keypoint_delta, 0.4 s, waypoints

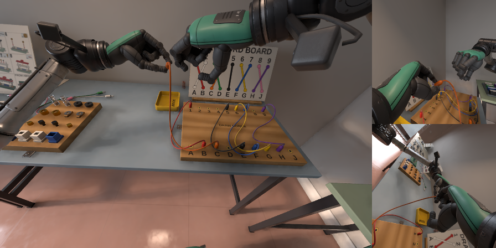R 20 111 279, -22 88 42, -92 -33 22, 13, tips 17 27 107, 17 67 108, 7 44 74, -10 40 66, -21 39 60. L -48 113 344, 87 47 -14, -45 66 -60, 1, tips 15 -35 124, 16 -57 125, 7 -45 63, -10 -43 56, -22 -42 51. Base. Camera 1165, 4 69 73, 100 -6 0

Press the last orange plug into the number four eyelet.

R467475499489478538496481525t501499501i500501500m500501499r500500500l500500500 L500501500502496503498502497t501490497i501510497m500500500r500501500l501500500 B500500500
